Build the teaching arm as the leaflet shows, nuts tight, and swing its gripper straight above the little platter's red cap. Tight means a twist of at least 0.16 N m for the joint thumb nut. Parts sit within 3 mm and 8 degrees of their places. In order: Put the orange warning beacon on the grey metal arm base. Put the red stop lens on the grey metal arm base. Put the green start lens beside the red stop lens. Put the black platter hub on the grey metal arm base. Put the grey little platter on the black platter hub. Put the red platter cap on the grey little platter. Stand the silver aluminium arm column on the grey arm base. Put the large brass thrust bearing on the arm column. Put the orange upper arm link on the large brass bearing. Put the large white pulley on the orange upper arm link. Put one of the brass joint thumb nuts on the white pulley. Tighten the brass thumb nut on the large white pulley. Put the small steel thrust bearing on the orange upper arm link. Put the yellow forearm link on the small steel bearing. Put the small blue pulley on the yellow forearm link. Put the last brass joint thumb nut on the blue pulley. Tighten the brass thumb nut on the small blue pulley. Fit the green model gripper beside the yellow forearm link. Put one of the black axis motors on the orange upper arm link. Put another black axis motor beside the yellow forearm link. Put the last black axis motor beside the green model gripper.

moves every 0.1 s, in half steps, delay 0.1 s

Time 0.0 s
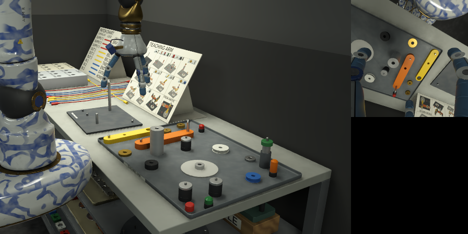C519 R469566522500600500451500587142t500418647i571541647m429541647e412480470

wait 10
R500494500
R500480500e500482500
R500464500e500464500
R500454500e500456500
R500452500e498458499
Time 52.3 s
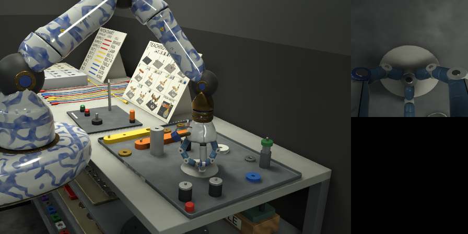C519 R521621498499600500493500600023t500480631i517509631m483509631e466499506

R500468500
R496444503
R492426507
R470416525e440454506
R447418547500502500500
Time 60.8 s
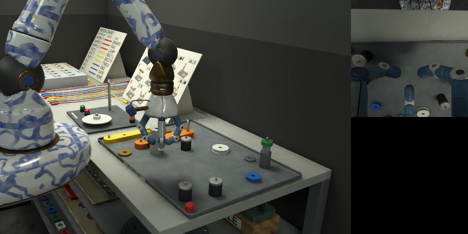C519 R495599480499600501494499600033t500475633i521512632m479512632e442476492

R556506394e562528470
R553518394e567534464
R550530400500498500500e569540460
R538542423e562542465
R525550450
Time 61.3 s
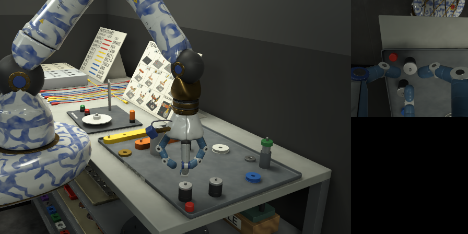C519 R509602451499600501493499600033t500475633i521512632m479512632e460485483

R513546473499500497500
R506534489
R501518498
hold
hold
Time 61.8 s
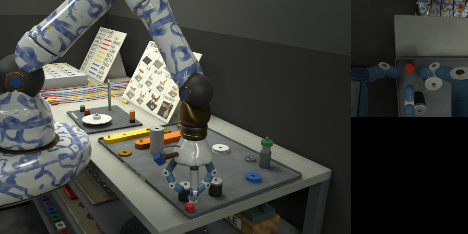C519 R513612444499600501492499600033t500475633i521512632m479512632e468491478

hold
R499510502
R499522502
R500530500
R500532500
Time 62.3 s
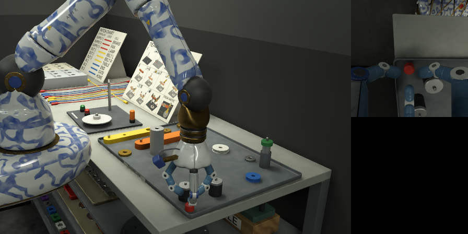C519 R512615444499600501492499600033t500475633i521512632m479512632e469492478

R500524500
R500516500t500504500i498499500m502499500
R500510500t500509500i493496500m507496500
R500506500t500512500i490494500m510494500
Rt500502500i497498500m503499500
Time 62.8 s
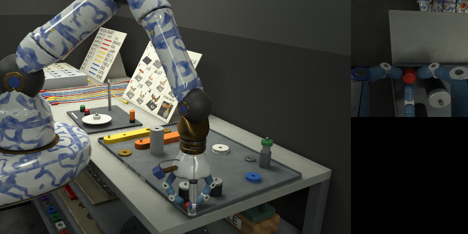C519 R512621444499600501492499600027t500479633i519511633m481511633e472496477

Rt500501497i495498496m505498496
Rt500506494i489494491m511494491
Rt500511492i484491487m516491487
R498498499i486492489m514492489
R500486500t500510494
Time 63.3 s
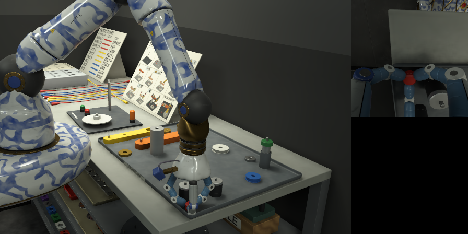C519 R512621444499600501492499600017t500484631i515508631m486508631e472496476

R499468502
R495448509e471472520
R489436521
R475432550500502500500
R463438576
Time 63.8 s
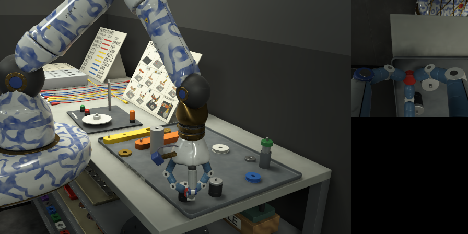C519 R511611446500600501492499600017t500484631i515508631m486508631e466490480

R453454595
R449474602
R447486606499502502500e439472542
R444494606e441478541
R443496610e443482533
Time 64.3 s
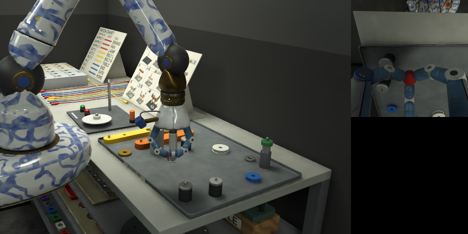C519 R500600470501600500494500600017t500484631i514508631m486508631e447478490

R443496608e444486527
R443496605502502501500e448488524
R444498604
R441498604
R439496604
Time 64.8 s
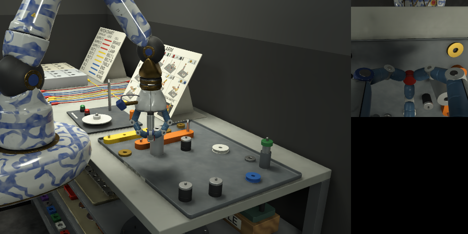C519 R486599497501600499495501600017t500484631i514508631m486508631e432474498

R440496602502502501500
R440496602
R438496601m513491490e461504526
R436496602e459508530
R433496602
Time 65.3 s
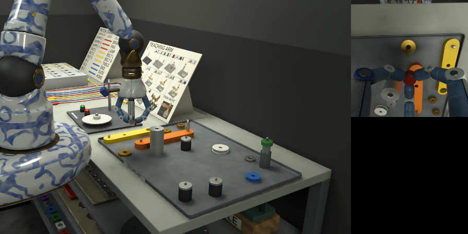C519 R470599524501600499496501600017t500484631i514508631m486508631e420474504

R434496601502502501500
R432496600
R433496598
R430498599e463520539
R430500599502502501500e461526543
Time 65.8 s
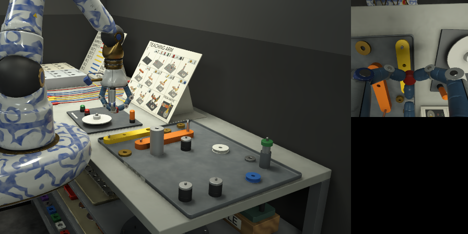C519 R452598551501600499497501600017t500484631i514508631m485508631e410477513

R430506599e463530543
R433514593i487491490e466536545
R445526577e473538545
R460534558e482536541
R477534533504502502500e493526530
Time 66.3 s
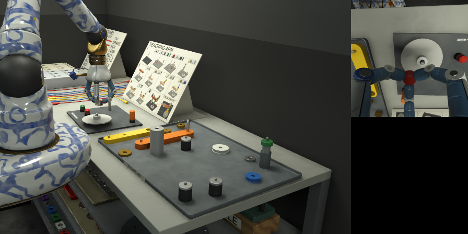C519 R432601579501600499498501600017t500484631i514508631m485508631e400486525

R491530516
R498516504502500501500
hold
R503500499
hold
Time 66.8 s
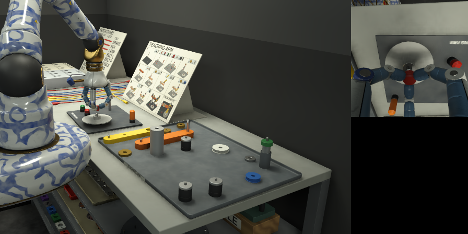C519 R429607583500600499499501600017t500484631i514508631m485508631e399490530

hold
hold
R498502499
R498506499
R498510499
R501512498
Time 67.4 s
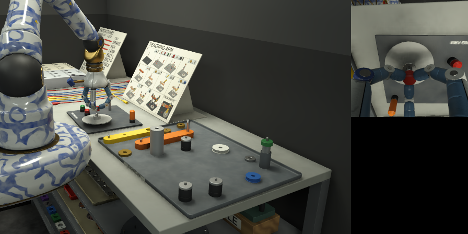C519 R429607583500600500499500600017t500484631i514508631m485508631e399491531

R501512498
R500510500
R500510500
R500510500
R500512500i487490490m513491490
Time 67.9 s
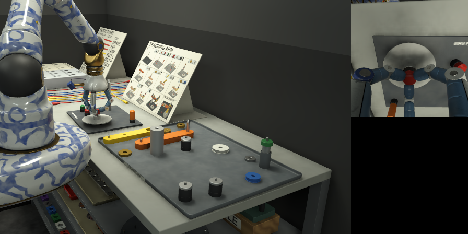C519 R429610583500600500499500600017t500484631i514508631m485508631e400492532

R500512500
R500512500
R500514500
R500512500
hold
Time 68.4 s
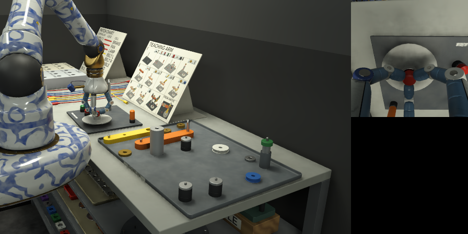C519 R429612583500600500499500600017t500483630i514507630m485507630e400493533

hold
R500508500
R500502500t500508496i491493494m510493494
R500500500t500503499i496497498m504497498
R500498500t500499500i500501500m500501500
Rt500498500i501501500m499501500
Ri502501500m499501500
Rt500498499m498501499
Rt500496500i503502499m497502499
Ri503502500
